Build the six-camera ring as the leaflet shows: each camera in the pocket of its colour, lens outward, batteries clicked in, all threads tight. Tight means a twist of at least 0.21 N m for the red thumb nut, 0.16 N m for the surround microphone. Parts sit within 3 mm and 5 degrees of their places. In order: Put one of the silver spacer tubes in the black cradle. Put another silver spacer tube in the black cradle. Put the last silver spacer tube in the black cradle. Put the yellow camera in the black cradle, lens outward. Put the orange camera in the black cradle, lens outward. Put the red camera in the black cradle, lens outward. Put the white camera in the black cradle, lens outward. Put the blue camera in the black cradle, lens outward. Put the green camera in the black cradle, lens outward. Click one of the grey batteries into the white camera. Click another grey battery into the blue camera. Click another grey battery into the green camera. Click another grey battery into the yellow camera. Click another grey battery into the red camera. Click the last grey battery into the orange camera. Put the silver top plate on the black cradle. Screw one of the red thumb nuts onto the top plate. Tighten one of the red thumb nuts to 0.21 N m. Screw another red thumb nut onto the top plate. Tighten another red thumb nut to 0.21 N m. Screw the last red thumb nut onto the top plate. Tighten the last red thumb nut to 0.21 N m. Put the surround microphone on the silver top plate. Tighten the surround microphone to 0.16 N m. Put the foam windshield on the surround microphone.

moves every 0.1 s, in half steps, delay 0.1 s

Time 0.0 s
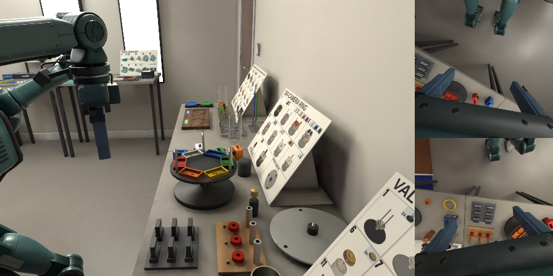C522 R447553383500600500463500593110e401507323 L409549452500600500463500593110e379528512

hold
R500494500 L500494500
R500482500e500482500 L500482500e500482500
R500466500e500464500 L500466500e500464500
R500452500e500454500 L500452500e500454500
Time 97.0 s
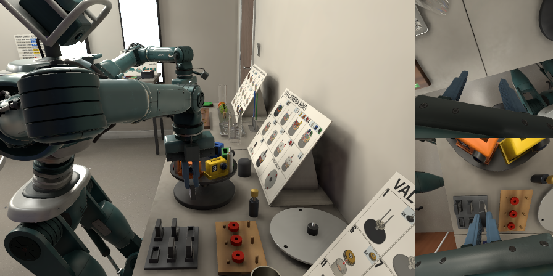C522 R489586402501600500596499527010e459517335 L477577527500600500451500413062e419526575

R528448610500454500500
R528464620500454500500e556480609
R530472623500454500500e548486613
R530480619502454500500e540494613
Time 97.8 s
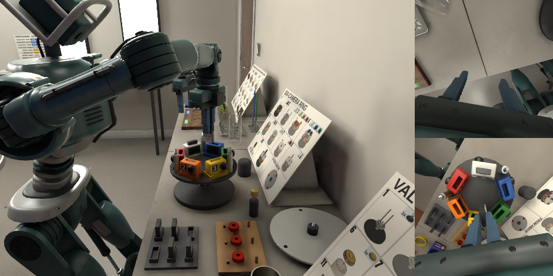C522 R500571449500600500559500581010e477512378 L477577527500600500451500413062e419526575

R515526558500488498500
R510528530502496498500
R504522510
hold
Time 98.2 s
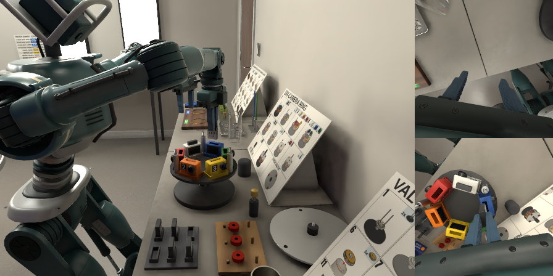C522 R503575462500600500548500588010e479516391 L477577527500600500451500413062e419526575

hold
hold
R504502500
R508504500500498500500
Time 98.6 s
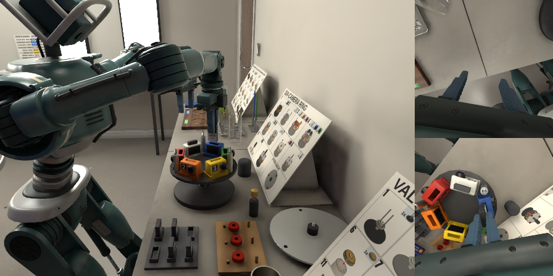C522 R503577462501600500549500587010e479517391 L477577527500600500451500413062e419526575

R506508502
R504508502
R502512502
R500514500
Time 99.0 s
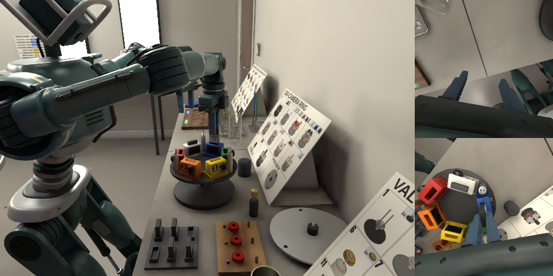C522 R504578462500600500548500588010e479517392 L477577527500600500451500413062e419526575

R500516500
R498514500
hold
hold
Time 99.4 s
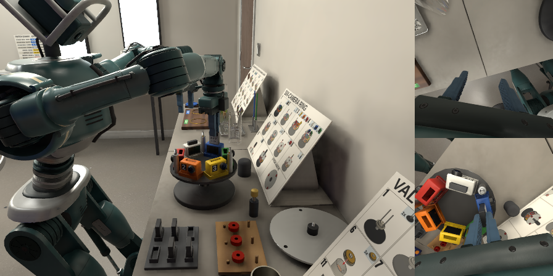C522 R504579463501600501548499588010e480518392 L477577527500600500451500413062e419526575

R498504498
R498496498
R500488498
R500484500
R500488502
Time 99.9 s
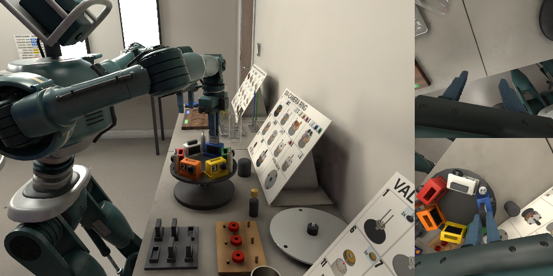C522 R504578462500600500548500588010e479518391 L477577527500600500451500413062e419526575

hold
hold
hold
R498506498
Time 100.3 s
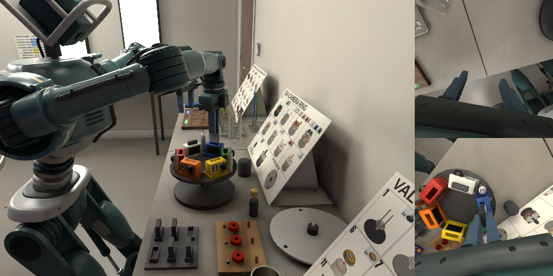C522 R504577463500600500548500588010e479517392 L477577527500600500451500413062e419526575

R496512496500502500500
R496516496
R498514498
R500514500
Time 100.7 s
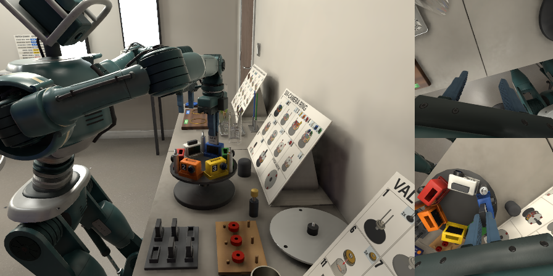C522 R504579462501600500549500587010e480518391 L477577527500600500451500413062e419526575

R500514500
hold
hold
hold
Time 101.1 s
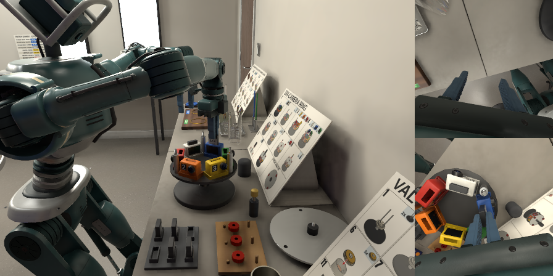C522 R504581462500600500549500587010e480519391 L477577527500600500451500413062e419526575

R500512500
R500524498
R498530498
R498528498
R500528498
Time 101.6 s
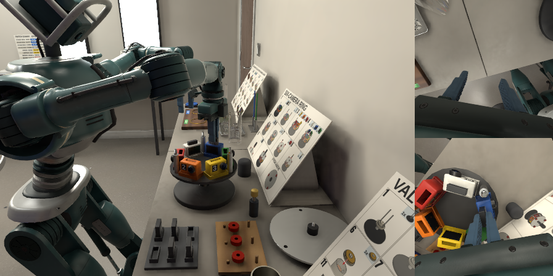C522 R504584462501600501549499587010e480521391 L477577527500600500451500413062e419526575

R500524498
R500516498
R500514498
hold
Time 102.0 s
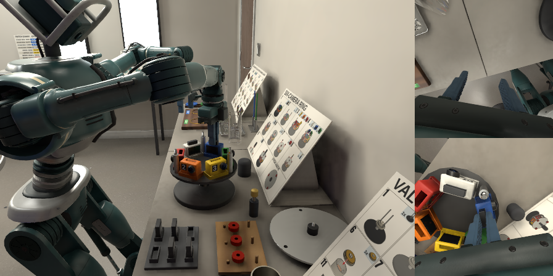C522 R504587462501600501549499587010e481522391 L477577527500600500451500413062e419526575

hold
R500510498
R500506500498500502515
R500504500498500502514
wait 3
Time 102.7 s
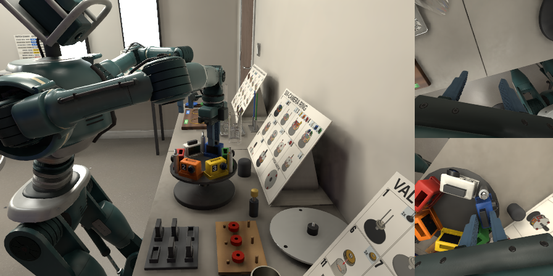C522 R504587462500600500549500587024e481522391 L477577527500600500451500413062e419526575

hold
R500488500e496486500
R498472496500502500500
R492454476500510500500
R481452448500520500500
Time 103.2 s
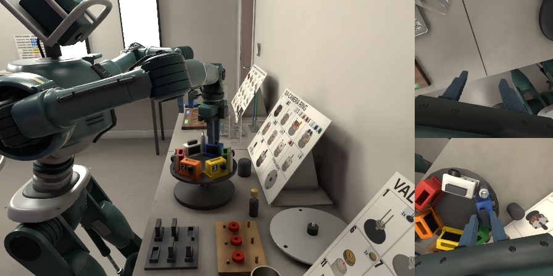C522 R504584462500600500549500587024e480520391 L477577527500600500451500413062e419526575

R467468413500534500500
R456490389500544500500
R450506375500550500500
R450516375500552500500e458484377
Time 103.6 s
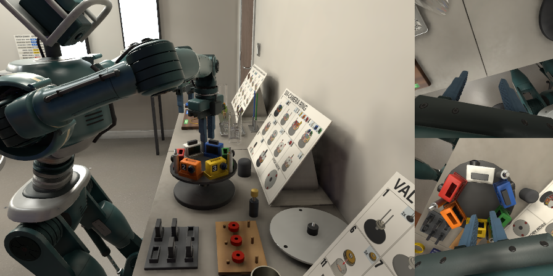C522 R498578446501600500567500574024e477514374 L477577527500600500451500413062e419526575

R450526373500554502500
R450534375500554502500
R450544373498554502500
R452552379498554502500
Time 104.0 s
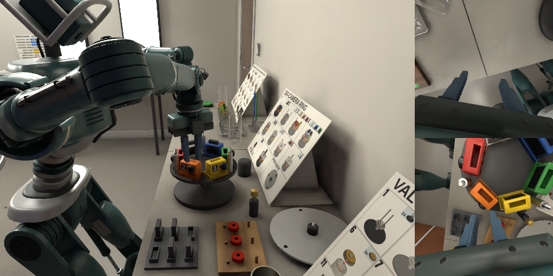C522 R487583420501600501590499544024e467513348 L477577527500600500451500413062e419526575

R460564397500550502500
R469574419500544500500e451538439
R479576446498532500500e473532466
R484570470498518500500
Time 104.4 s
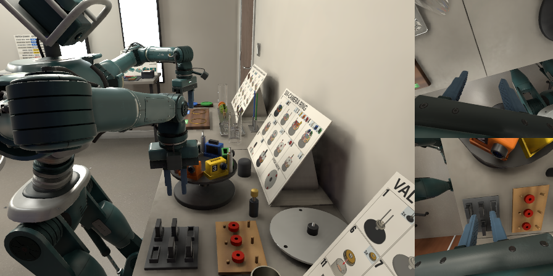C522 R479595398500600501599499510024e455521329 L477577527500600500451500413062e419526575

R490552488
R494534496
R500514500500500500500
hold
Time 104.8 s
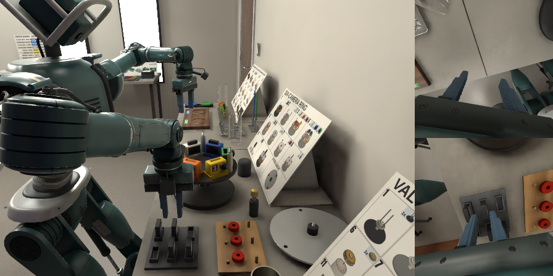C522 R477607394500600500600500502024e454526327 L477577527500600500451500413062e419526575

hold
R500500500
R500502500
R502514500
R502528500
